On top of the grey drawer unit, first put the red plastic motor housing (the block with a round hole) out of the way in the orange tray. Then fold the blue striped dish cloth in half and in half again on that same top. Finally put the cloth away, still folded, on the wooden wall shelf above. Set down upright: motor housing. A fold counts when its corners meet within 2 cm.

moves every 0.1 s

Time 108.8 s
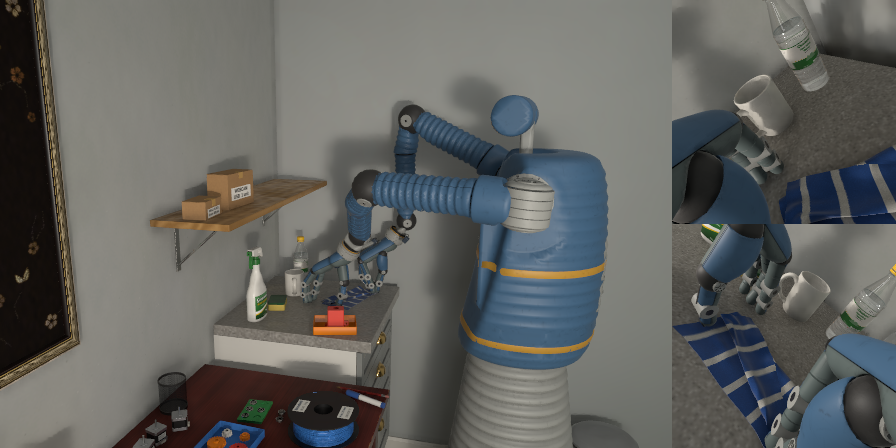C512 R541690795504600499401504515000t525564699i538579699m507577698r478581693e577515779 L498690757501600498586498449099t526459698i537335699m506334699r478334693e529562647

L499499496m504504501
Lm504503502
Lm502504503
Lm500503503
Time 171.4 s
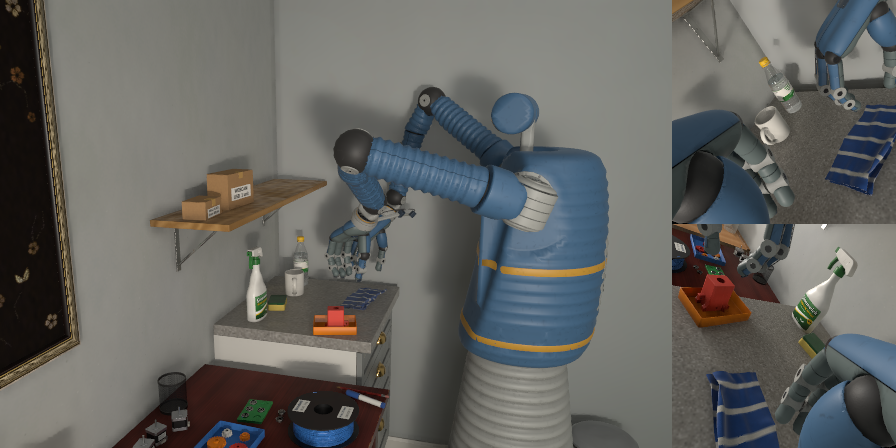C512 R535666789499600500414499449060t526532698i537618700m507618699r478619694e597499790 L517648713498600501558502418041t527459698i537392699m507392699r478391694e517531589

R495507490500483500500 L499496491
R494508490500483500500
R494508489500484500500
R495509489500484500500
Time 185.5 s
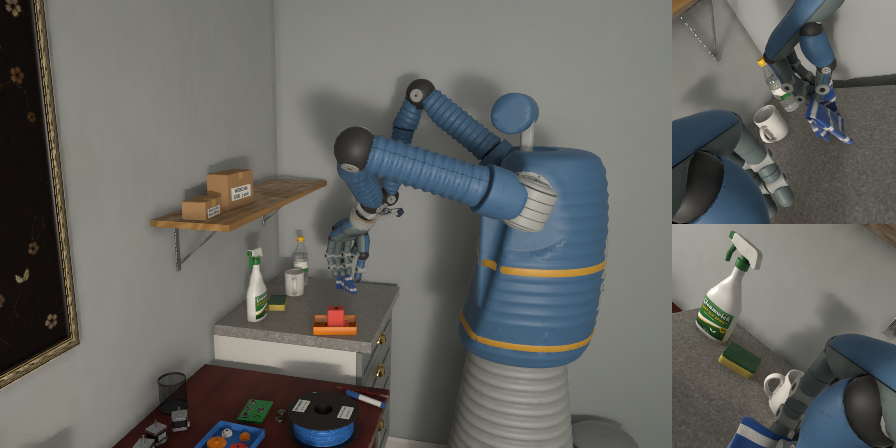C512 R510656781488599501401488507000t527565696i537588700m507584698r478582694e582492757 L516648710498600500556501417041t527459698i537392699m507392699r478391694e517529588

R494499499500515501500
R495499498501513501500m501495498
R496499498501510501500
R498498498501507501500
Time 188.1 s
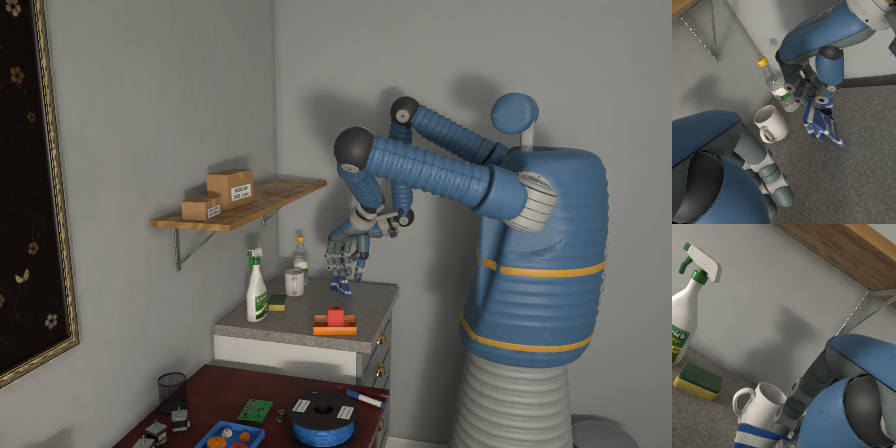C512 R508659781460591511412458523000t527565696i537588700m508584698r478582694e566508742 L516648711498600500556501417041t527459698i537392699m507392699r478391694e517529588

R504506498503500512500e482537508
R503505498503500512500e484536508
R503505498503500511500
R503504497502500508500
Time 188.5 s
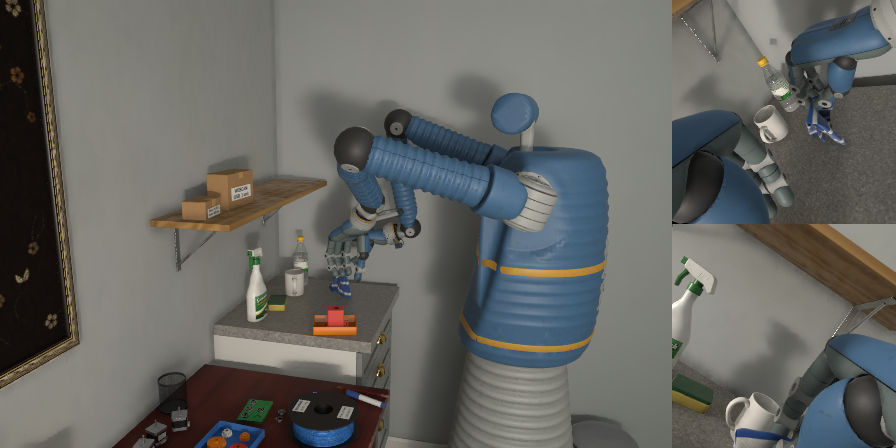C512 R508661781448584515419446521000t527565696i537588700m508584698r478582694e561519745 L516648710498600500556501417041t527459698i537392699m507392699r478391694e517529588

R502503498501500506500
hold
hold
hold
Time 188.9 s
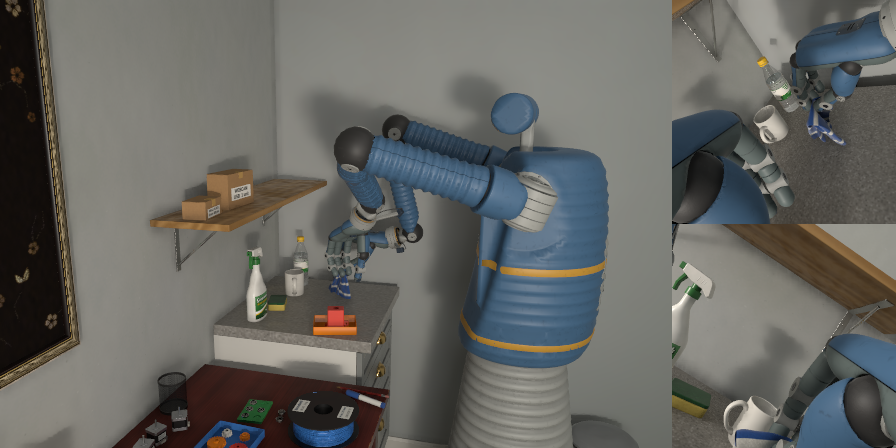C512 R508661781444582515421442521000t527565696i537588700m508584698r478582694e560524747 L516648711498600500556501417041t527459698i537392699m507392699r478391694e517529588

hold
hold
hold
hold
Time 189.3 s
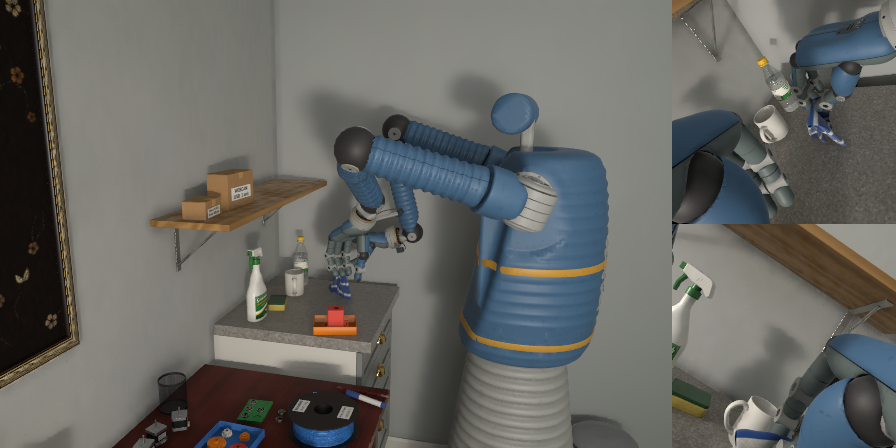C512 R508661781445582515421443521000t527565696i537588700m508584698r478582694e560524747 L516648711498600500556501417041t527459698i537392699m507392699r478391694e517529588

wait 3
R502498500
R503498502
R505498506501500500500
R507499508
R509499510
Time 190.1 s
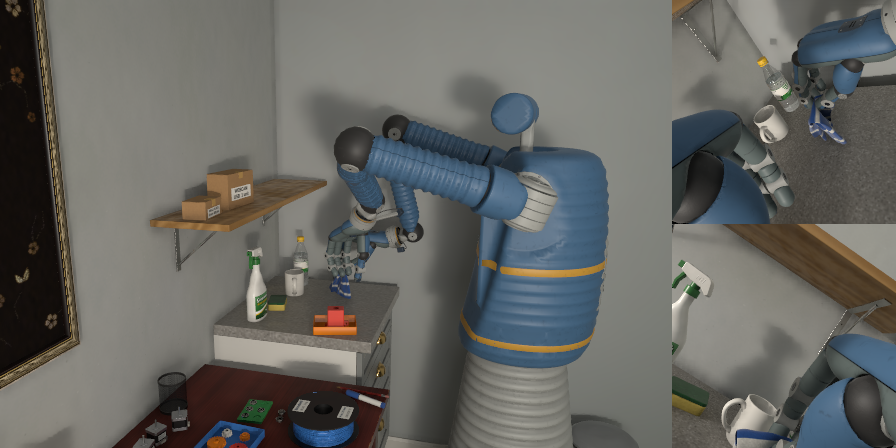C512 R509661783445582515421443520000t527565696i537588700m508584698r478582694e560524748 L516648710498600500556501417041t527459698i537392699m507392699r478391694e517529588

R511500511
R511500511
R512501510
R512501508
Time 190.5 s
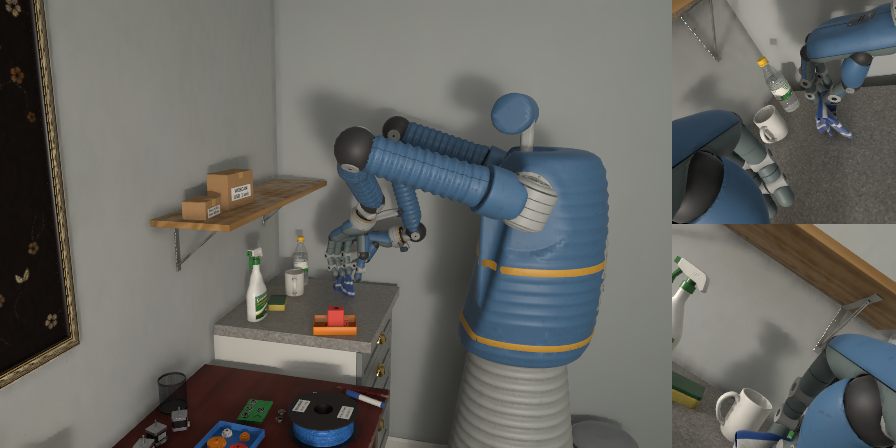C512 R513662787444582515421442520000t527565696i537588700m508584698r478582694e560526752 L516648711498600500556501417041t527459698i537392699m507392699r478391694e517529588

R514501507
R515502505
R515503504
R515503503
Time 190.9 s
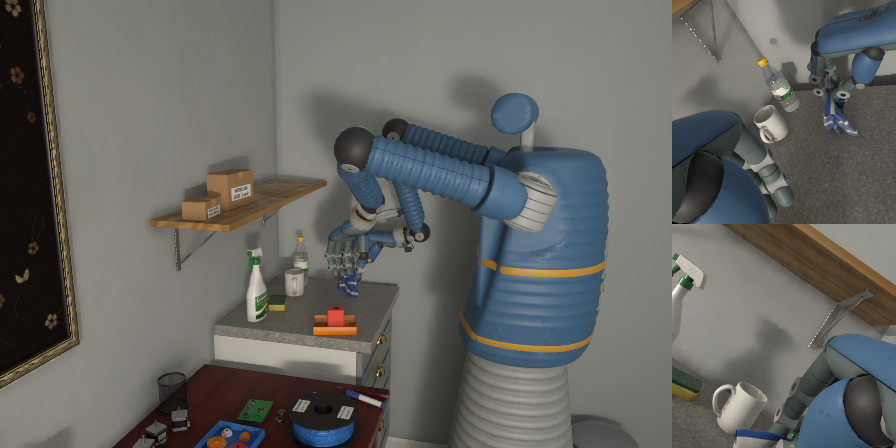C512 R517663789444582515421442520000t527565696i537588700m508584698r478582694e560528755 L516648710498600500556501417041t527459698i537392699m507392699r478391694e517529587

R513503503
R511502501
R508501500
hold
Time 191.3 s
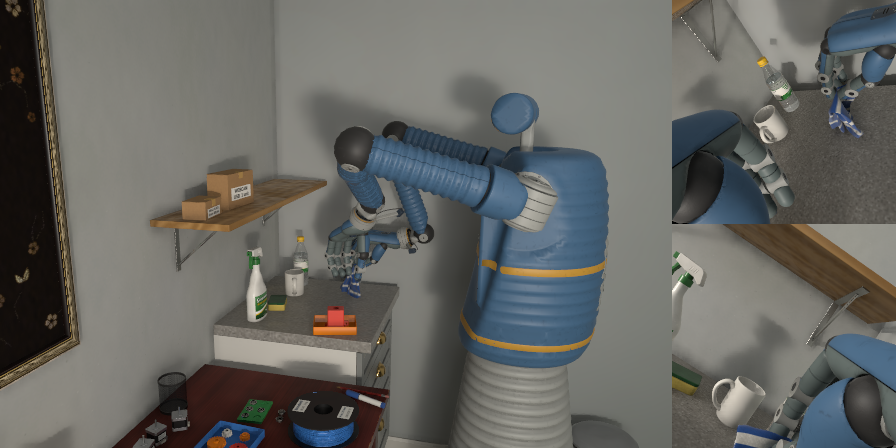C512 R521664790444582515421442520000t527565696i537588700m508584698r478582694e560530757 L516648711498600500556501417041t527459698i537392699m507392699r478391694e517529587

hold
hold
hold
hold
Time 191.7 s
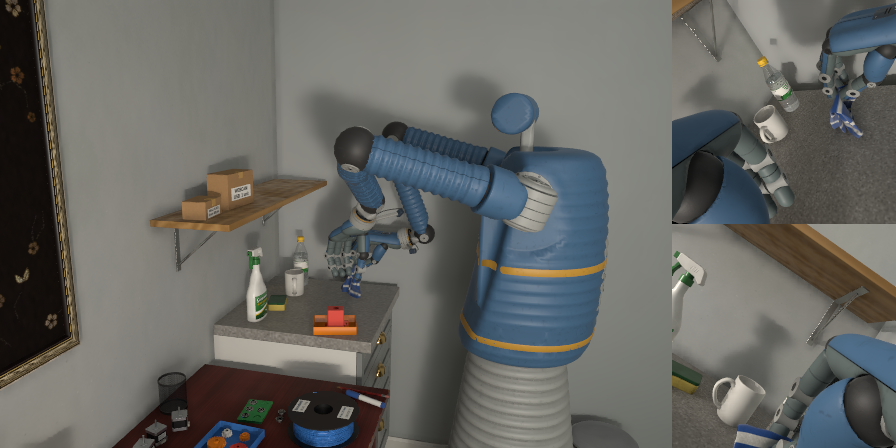C512 R522665790445582515421442520000t527565696i537588700m508584698r478582694e560530757 L516648710498600500556501417041t527459698i537392699m507392699r478391694e517529587

hold
hold
hold
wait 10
R503499499
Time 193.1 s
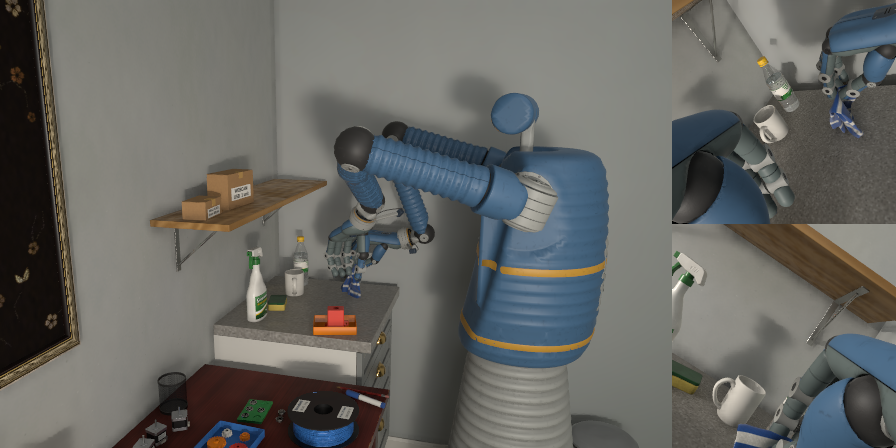C512 R522665790445582515421442520000t527565696i537588700m508584698r478582694e560530757 L516648711498600500556501417041t527459698i537392699m507392699r478391694e517529587

R506500499
R510503499
R512505499
R515508499
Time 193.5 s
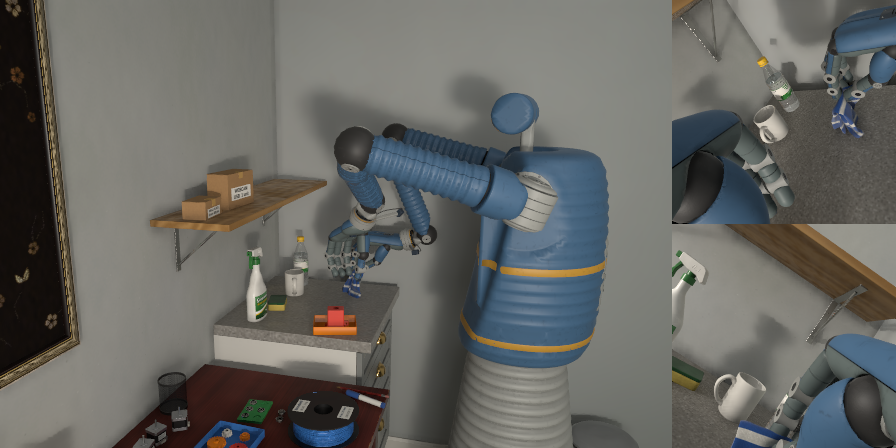C512 R524666790445582516421443520000t527565696i537588700m508584698r478582694e560532758 L516648711498600500556501417041t527459698i537392699m507392699r478391694e517529587

R517509499
R518510498
R518511498
R517511497
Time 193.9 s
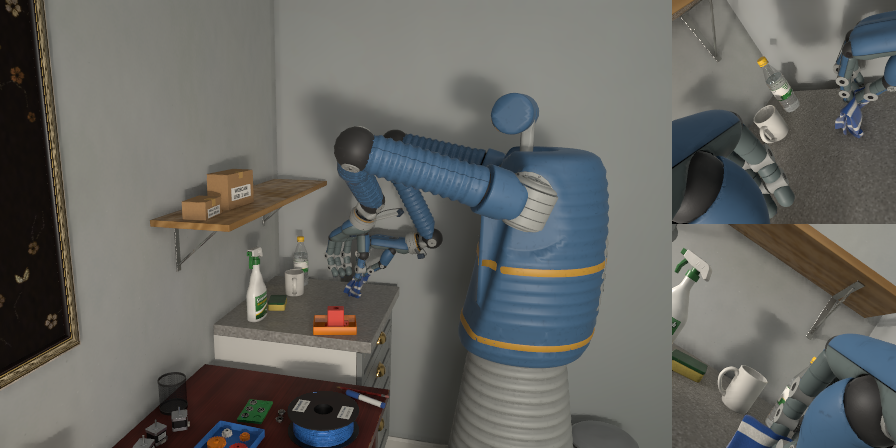C512 R529669790444582516421442520000t527565696i537588700m508584698r478582694e559538761 L516648711498600500556501417041t527459698i537392699m507392699r478391694e517529587

R518512496e497521504
R517512496e497521503
R517513496
R515513496
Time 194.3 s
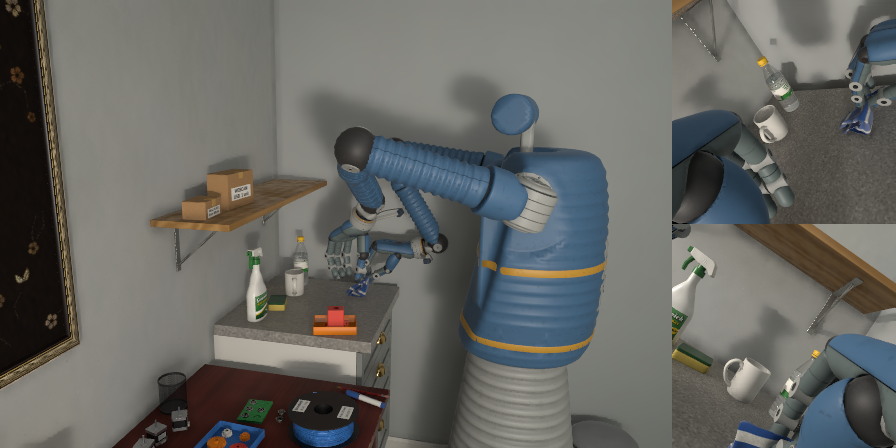C512 R536675789444582516421442520000t527565696i537588700m508584698r478582694e558545763 L516648710498600500556501417041t527459698i537392699m507392699r478391694e517530587

R515514495
R515514495
R515514494
R514513495
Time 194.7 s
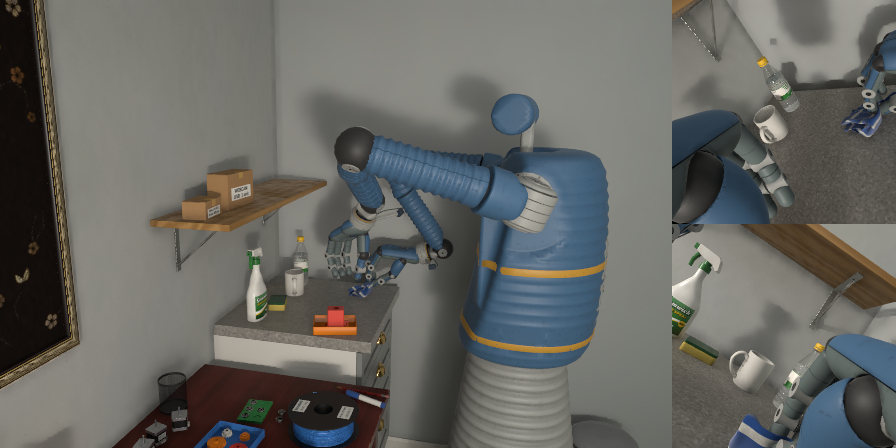C512 R541680788444582516421442520000t527565696i537588700m508584698r478582694e558553765 L516648711498600500556501417041t527459698i537392699m507392699r478391694e517529587

R512511496
R509508497
R507505498
R504503498499500499500
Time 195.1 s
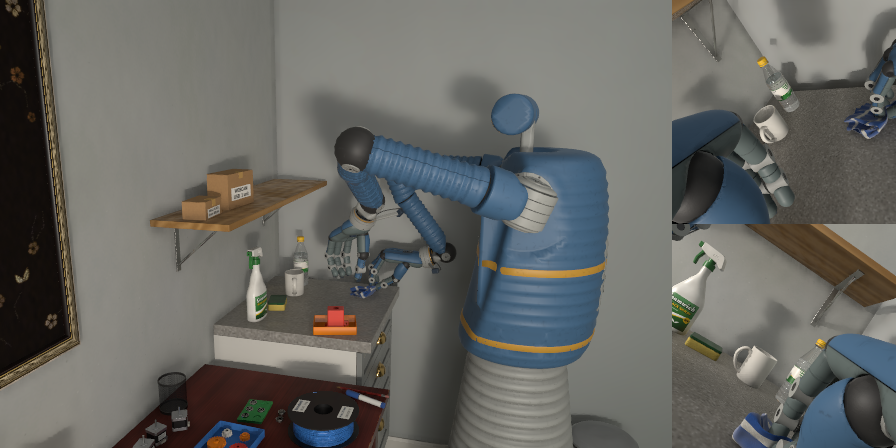C512 R543683787444582516421442520000t527565696i537588700m508584698r478582694e558558767 L516648711498600500556501417041t527459698i537392699m507392699r478391694e517529587

hold
hold
hold
R499493499500500499500
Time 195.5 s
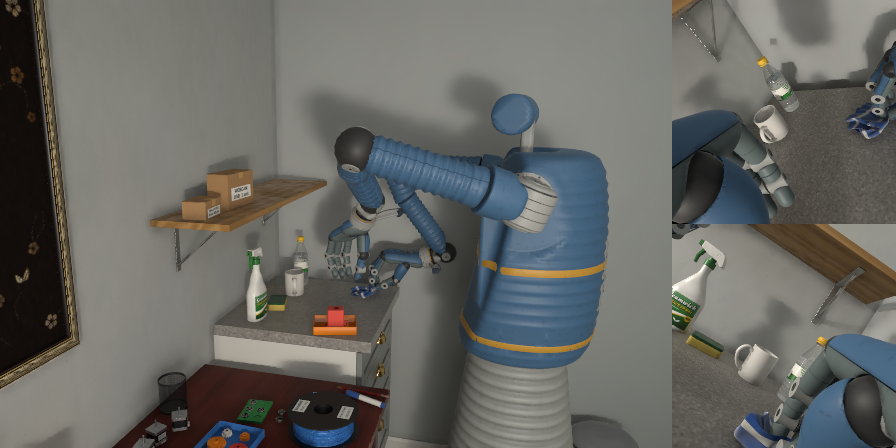C512 R544684787445582515420443521000t527565696i537588700m508584698r478582694e558558767 L516648710498600500556501417041t527459698i537392699m507392699r478391694e517529587

R496487499500500497500
R493479499499500495500
R490473498498500492500
R488467497498500490500
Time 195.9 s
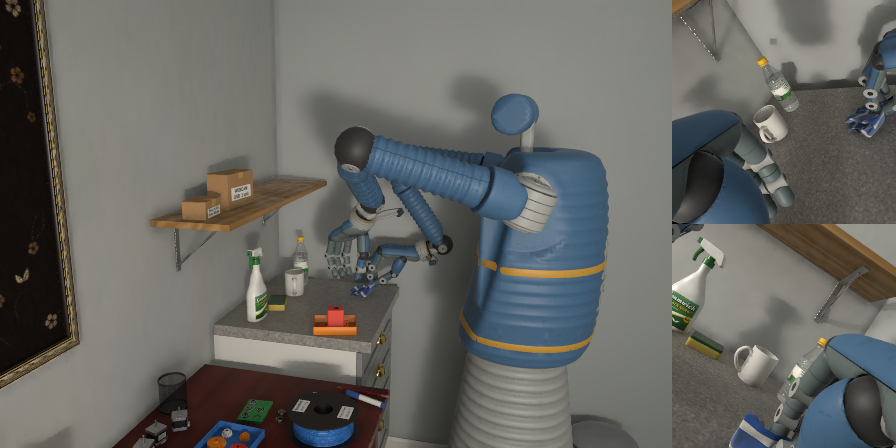C512 R541678787450586513417448522000t527565696i537588700m508584698r478582694e558548764 L516648711498600500556501417041t527459698i537392699m507392699r478391694e517529587

R486464497497500488500
R486465498498500488500
R487468499497501488500
R488473498497500488500
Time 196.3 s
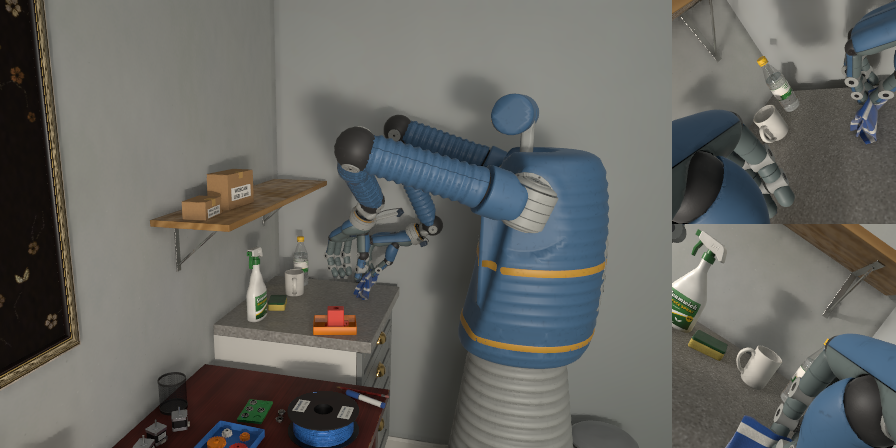C512 R537668786463592510411462524000t527565696i537588700m508584698r478582694e561524754 L516648710498600500556501417041t527459698i537392699m507392699r478391694e517529587

R487476499497500488500
R487479499498500488500
R487481498498500488500e515461470
R488482497498500488500e515465474
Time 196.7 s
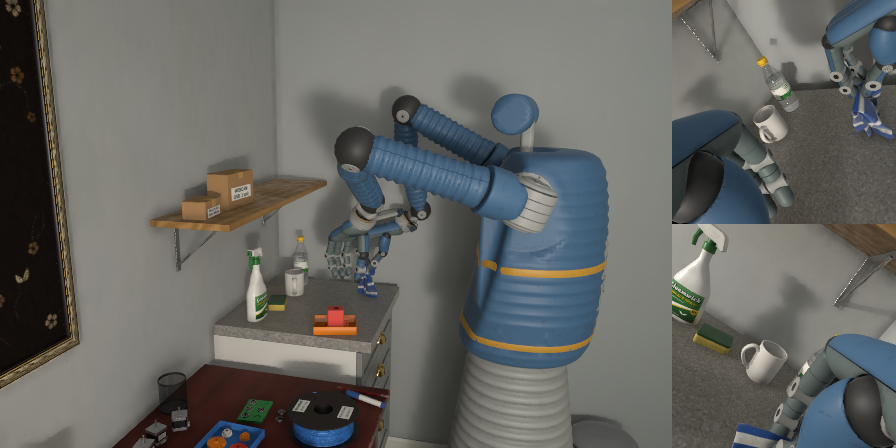C512 R534663786475597506406475524000t527565696i537588700m508584698r478582694e568507745 L516648711498600500556501417041t527459698i537392699m507392699r478391694e517529588

R488483496498500488500
R488484497498501488500
R488486497498501489500
R488487497497500489500
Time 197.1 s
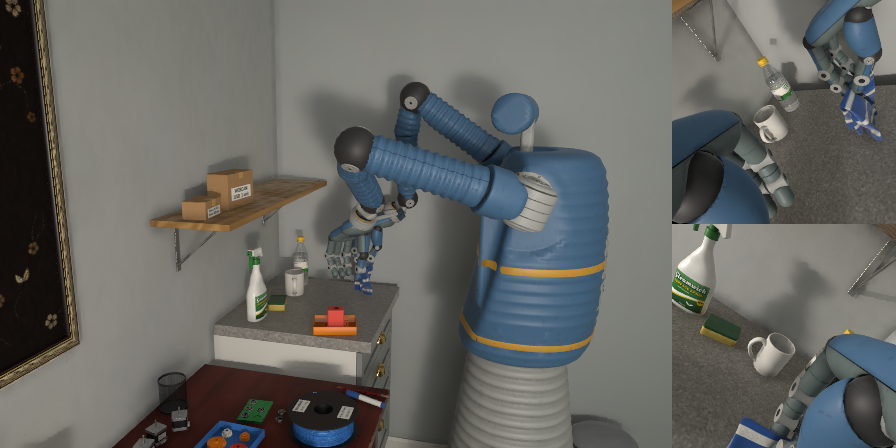C512 R530658785492600502404492526000t527565696i537588700m508584698r478582694e574496739 L516648710498600500556501417041t527459698i537392699m507392699r478391694e517529588

R488489497497500489500
R490491496497500490500
R491493497498500491500
R494494497499500494500
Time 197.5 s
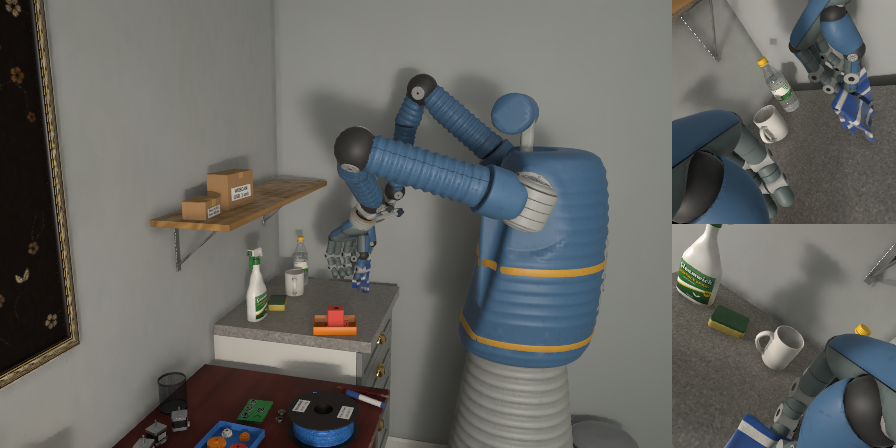C512 R527656784506600498404506526000t527565696i537588700m508584698r478582694e581489744 L516648711498600500556501417041t527459698i537392699m507392699r478391694e517529588

R495495498499500496500
R498496498500500498500
hold
hold
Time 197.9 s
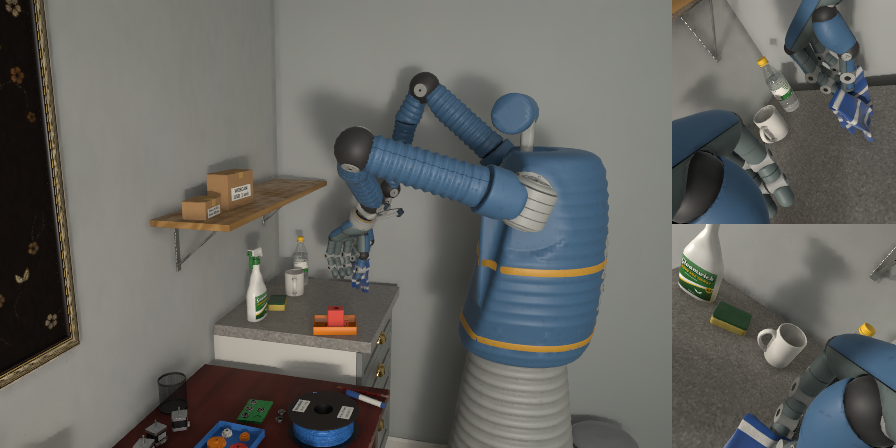C512 R526656784509600498404509526000t527565696i537588700m508584698r478582694e583487747 L516648711498600500556501417041t527459698i537392699m507392699r478391694e517529587

hold
hold
R501499499
hold
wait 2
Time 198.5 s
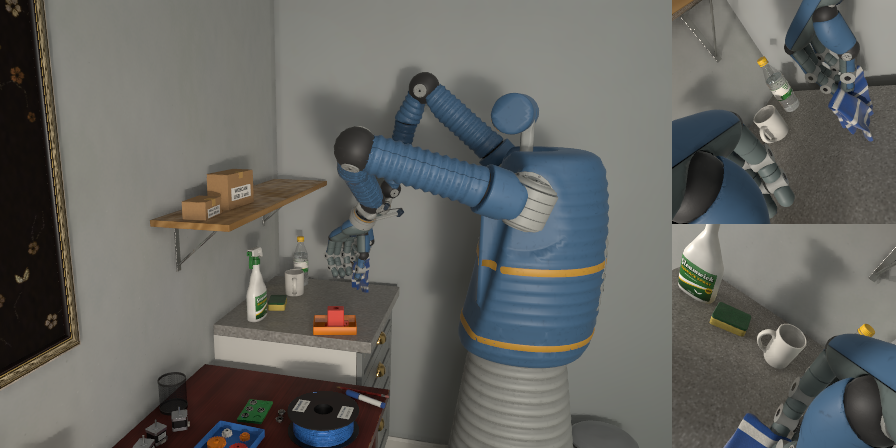C512 R526656784508600498404509526000t527565696i537588700m508584698r478582694e583487747 L516648710498600500556501417041t527459698i537392699m507392699r478391694e517529588

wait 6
R501501498
R500504498500500501500
R498508498500500502500
R496512498500500503500
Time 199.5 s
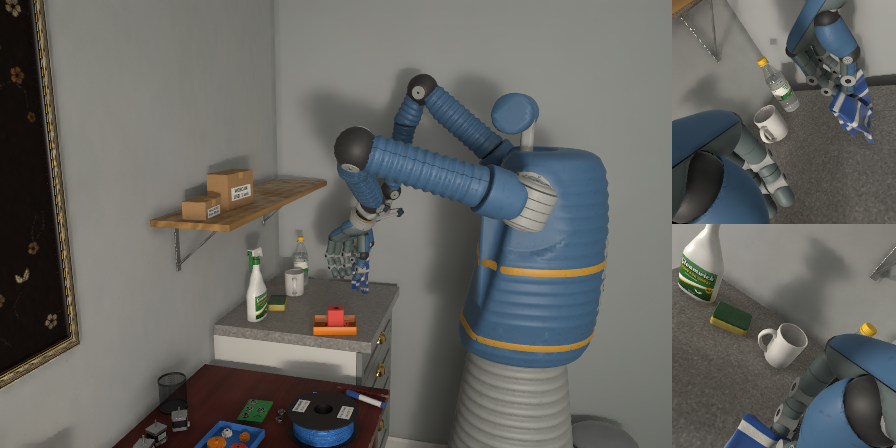C512 R525658784507600498404507526000t527565696i537588700m508584698r478582694e581489746 L516648710498600500556501417041t527459698i537392699m507392699r478391694e517529587

R494514497501499503500
R493515497501499503500
R491512497
R489509498501500502500
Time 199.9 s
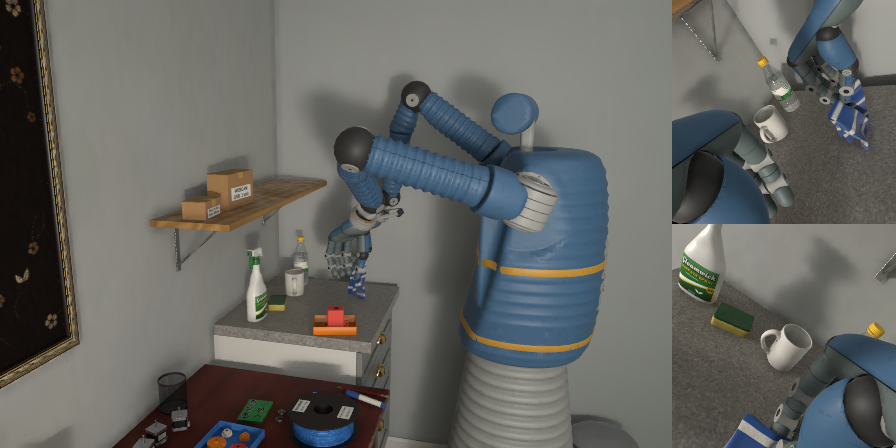C512 R522663783504600498403504525000t527565696i537588700m508584698r478582694e576495744 L516648710498600500556501417041t527459698i537392699m507392699r478391694e517529588

R486506499
R484505501e489515503
R481504502e491514506
R480503502e493513508
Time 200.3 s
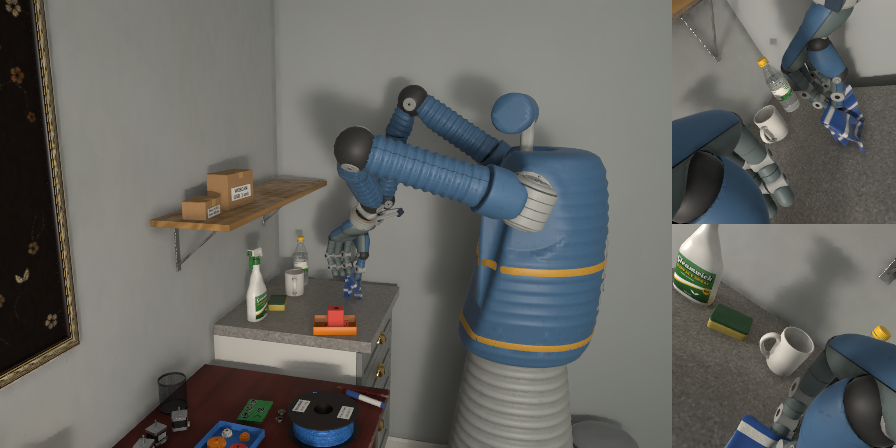C512 R517665784504600499403504525000t527565696i537588700m508584698r478582694e573498744 L516648710498600500556501417041t527459698i537392699m507392699r478391694e517529588

R480502502500500502500e493513506
R481501501e492513504
R482499502501500503500e491513501
R483499502501500504500e491512500
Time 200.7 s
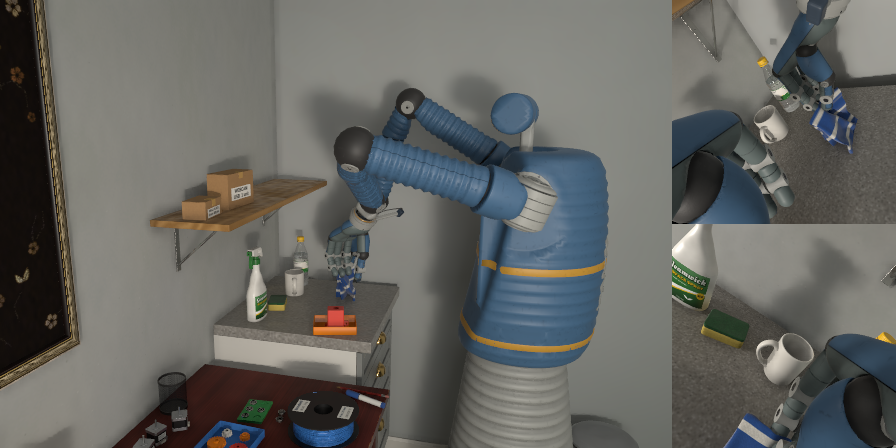C512 R509667785502600499403503525000t527565696i537588700m508584698r478582694e572501745 L516648711498600500556501417041t527459698i537392699m507392699r478391694e517529587

R485499502e491513500
R486500502501500503500e492513501
R489500501501500503500e493511502
R492499501e495509502
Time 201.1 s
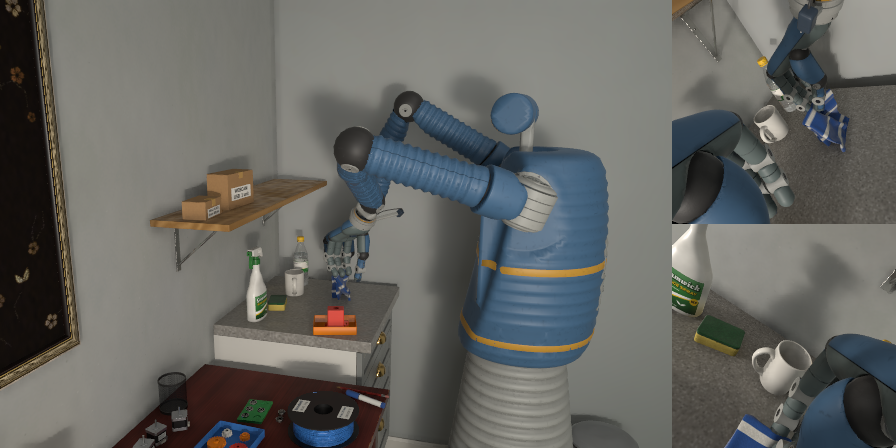C512 R504667786499600499403500525000t527565696i537588700m508584698r478582694e570503745 L516648710498600500556501417041t527459698i537392699m507392699r478391694e517529588

R496498500e496507502
R498497500501500501500e497506502
Re497505504
R501498498
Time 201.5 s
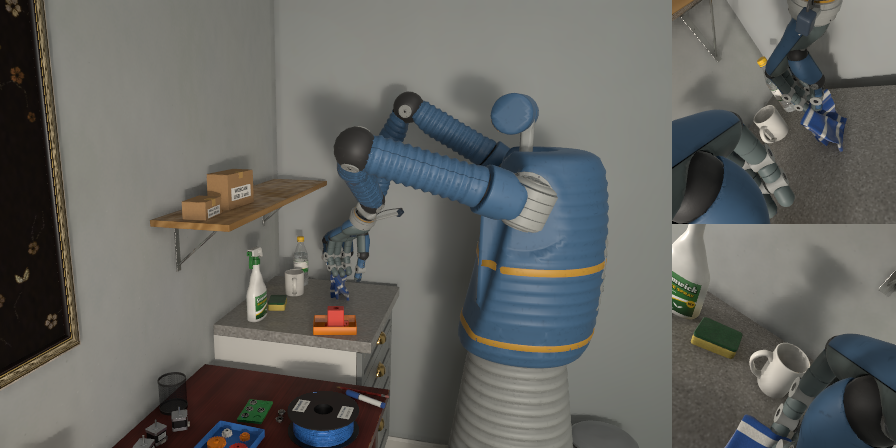C512 R503667787498600500403498525000t527565696i537588700m508584698r478582694e569504744 L516648710498600500556501417041t527459698i537392699m507392699r478391694e517529588

hold
hold
hold
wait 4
R501498499500500501500
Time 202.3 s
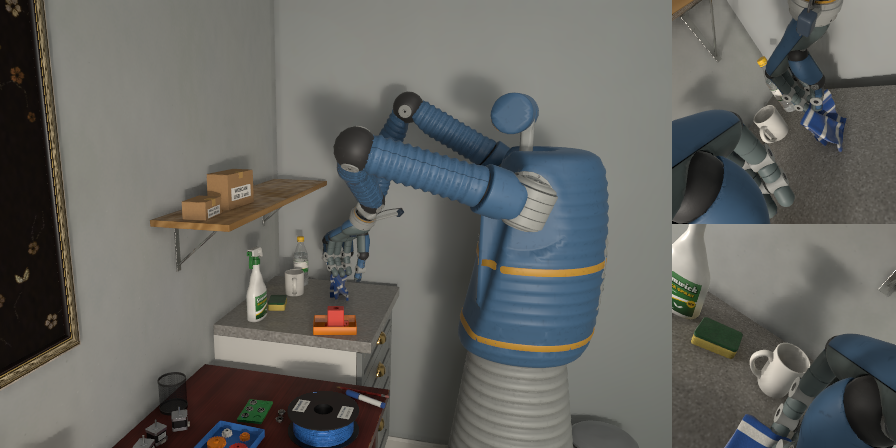C512 R503667786498600500403498525000t527565696i537588700m508584698r478582694e569504744 L516648711498600500556501417041t527459698i537392699m507392699r478391694e517529588

R502498499501500503500
R503499498501500505500
R503499497502500507500
R504500497503500509500
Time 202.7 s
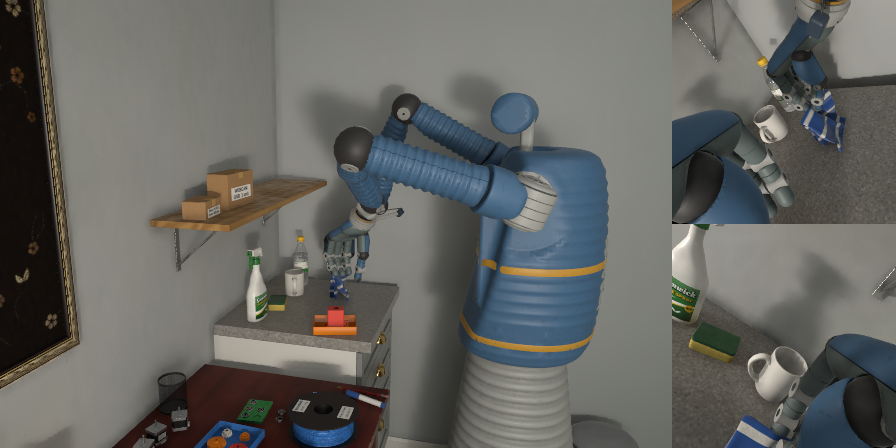C512 R503667786492600501403492525000t527565696i537588700m508584698r478582694e568506741 L516648710498600500556501417041t527459698i537392699m507392699r478391694e517529588

R504500497503501510500
R506500496503501511500
R507500497503501511500
R507501496503500511500
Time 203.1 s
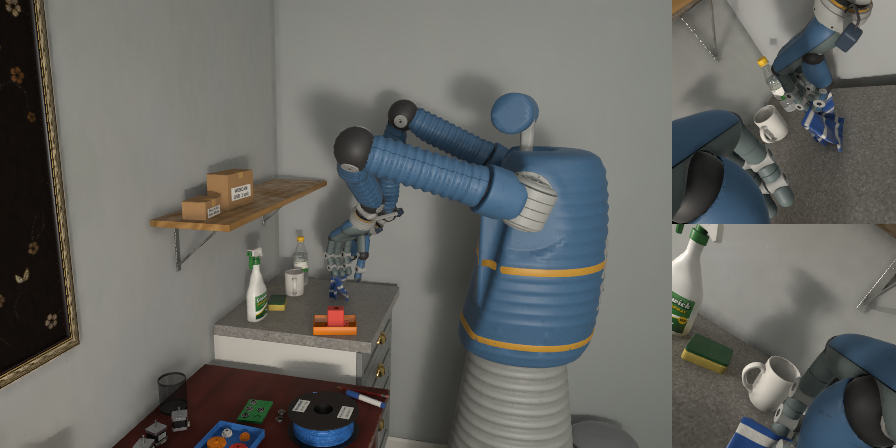C512 R504667786479598505406478525000t527565696i537588700m508584698r478582694e564511735 L516648710498600500556501417041t527459698i537392699m507392699r478391694e517529588

R508502497504500511500e490521502
R507502497503500511500e492520510
R509503497503500510500e493519516
R512503496503500511500e491522516
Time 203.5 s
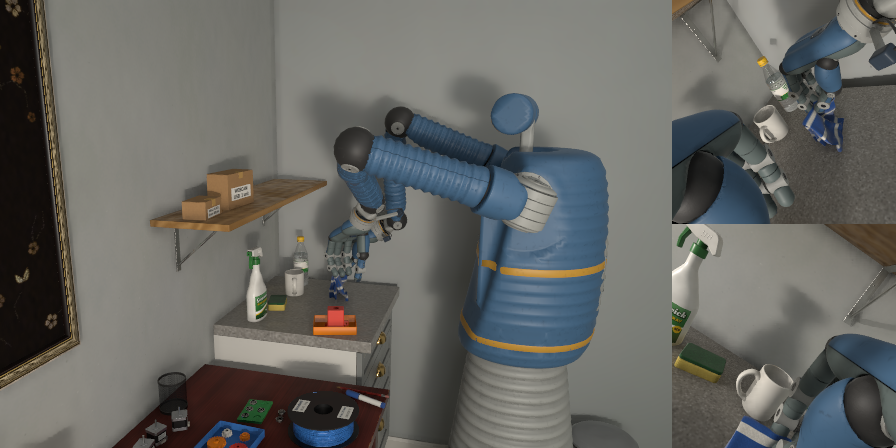C512 R506668785466594510409465524000t527565696i537588700m508584698r478582694e561517736 L516648710498600500556501417041t527459698i537392699m507392699r478391694e517529588

R517505494503500511500e490527513
R521507493503500511500e488533512
R523510493502500510500e489536512
R523510493501500507500
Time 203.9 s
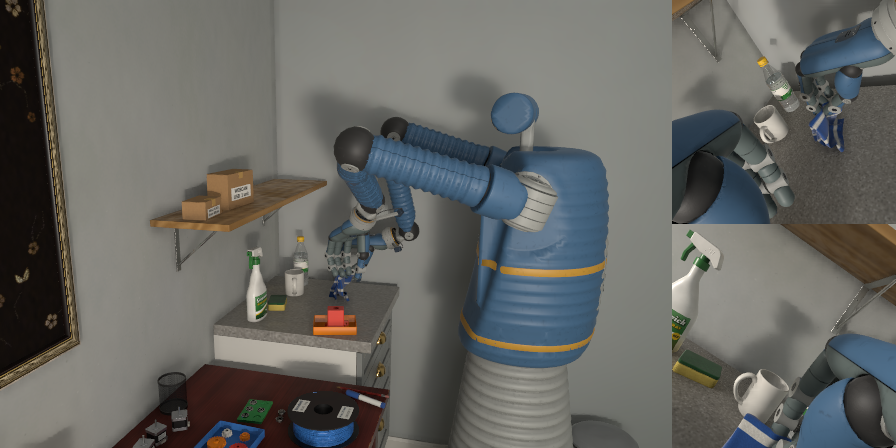C512 R512670784454588513415452522000t527565696i537588700m508584698r478582694e558526739 L516648711498600500556501417041t527459698i537392699m507392699r478391694e517529588

R522511494
R518509495
R514507496
hold
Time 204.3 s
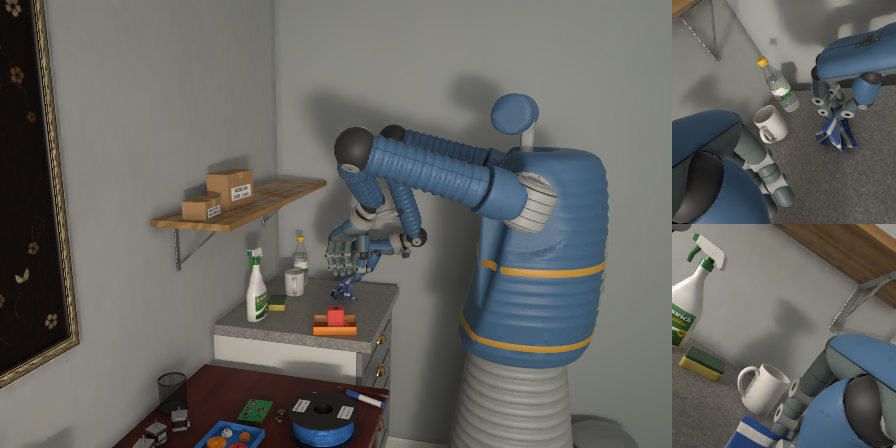C512 R517673782453587513416451522000t527565696i537588700m508584698r478582694e556533742 L516648711498600500556501417041t527459698i537392699m507392699r478391694e517529588

R504501498
hold
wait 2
R501500499500500499500
R501502499500499497500
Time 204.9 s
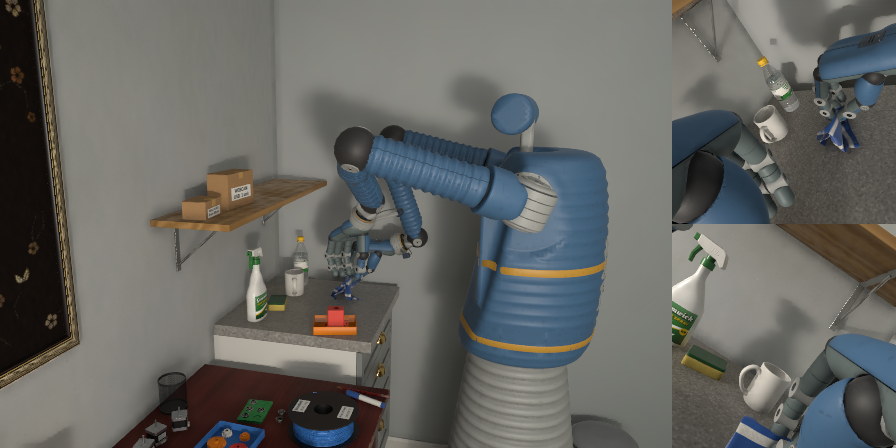C512 R518674782453587513416451523000t527565696i537588700m508584698r478582694e556533742 L516648710498600500556501417041t527459698i537392699m507392699r478391694e517529588

R499505498499499495500
R497507499499500494500
R496509499498500492500
R495510500498500491500
